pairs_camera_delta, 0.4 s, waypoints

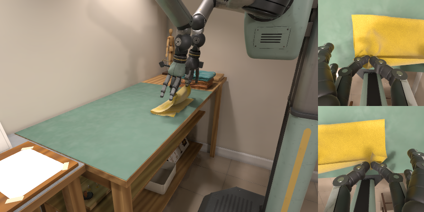R 163 -129 1086, -14 89 44, 49 -32 81, 0, tips 0 -11 146, 23 77 145, 0 6 149, -23 78 145. L 72 -70 937, -14 89 44, 49 -33 81, 0, tips 0 6 144, 23 -78 145, 0 -8 149, -23 -77 145. Base. Camera 1207, -1 -93 -36

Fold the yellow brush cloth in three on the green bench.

R: position x=+12 y=-1 z=-6 rotation rx=+0.1 ry=+0.2 rz=-0.1 thumb thumb_x=+0 thumb_y=+14 thumb_z=-6 index index_x=+0 index_y=+0 index_z=+0 middle middle_x=+0 middle_y=-19 middle_z=-10 ring ring_x=+0 ring_y=+0 ring_z=+0 | L: position x=+11 y=-1 z=-9 rotation rx=-0.3 ry=+0.0 rz=+0.1 thumb thumb_x=+0 thumb_y=-8 thumb_z=-3 index index_x=+0 index_y=+0 index_z=+0 middle middle_x=+0 middle_y=+20 middle_z=-10 ring ring_x=+0 ring_y=+0 ring_z=+0 | base forward=+0 left=+0 turn_left=+0.0
